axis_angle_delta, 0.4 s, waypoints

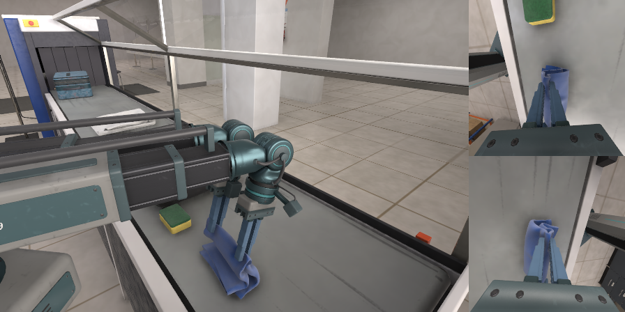R 294 -567 89, -22 21 -95, -69 66 30, 10. L 374 -488 89, -21 21 -95, 70 -65 -30, 10. Camera -139 -611 529, 90 13 -42, 13 -99 -1

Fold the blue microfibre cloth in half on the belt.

right position: 2.9 -2.9 -0.1; rotation: 0.17 -0.98 0.01 0.3; gripper: 0.7
left position: 2.9 -3.0 -0.1; rotation: -0.76 -0.57 0.32 0.2; gripper: 0.7
